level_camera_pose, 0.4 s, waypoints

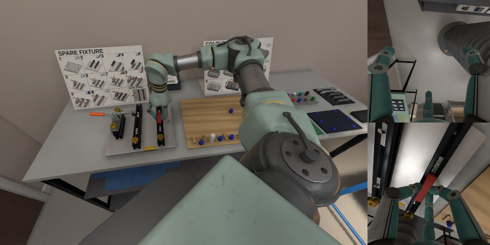R -104 477 454, -6 100 -5, 99 7 11, 12, tips 0 -25 147, 8 4 146, -6 5 147. L -436 224 -96, 0 100 0, 73 0 68, 142, tips 0 82 147, 71 -41 147, -71 -41 147. Base. Head -43 49. Camera 548, 0 75 66, 100 0 0
R474619363494600495599507511012t500500500i500500500m500500500 L391556226500600500573500568142t500500500i500500500m500500500 B500500500 E500500

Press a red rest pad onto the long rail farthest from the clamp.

R474621363494600495599507511000t500511496i497494498m504492497
